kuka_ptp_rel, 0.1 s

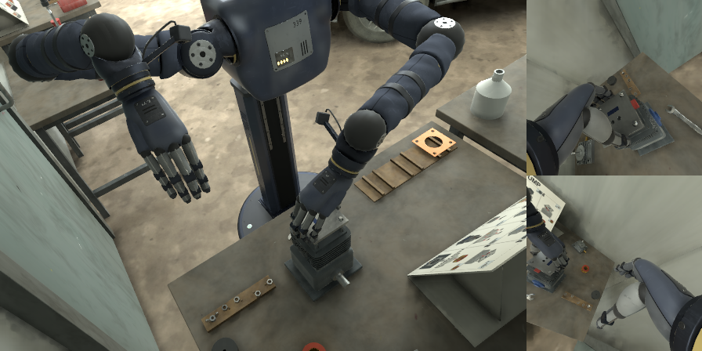R joints 25 111 4 117 105 -73 28, 411 -396 444, 0 0 -100, 100 0 0, 96, tips 15 -12 123, 21 106 124, 4 106 125, -13 107 122, -28 104 102. L joints 87 -1 -89 73 99 -55 -19, 484 -200 209, -1 0 -100, 0 100 0, 83, tips 16 3 125, 21 -95 126, 4 -96 125, -12 -95 121, -27 -93 108. Torso joints 686. Base. Camera 894 -457 894, -63 25 -74, 52 84 -16

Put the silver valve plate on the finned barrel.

L: PTP_REL {A1 -0.20, A2 0.02, A3 -0.07, A4 -0.05, A5 -0.12, A6 0.11, A7 -0.10}
L: GRIP(68.5)
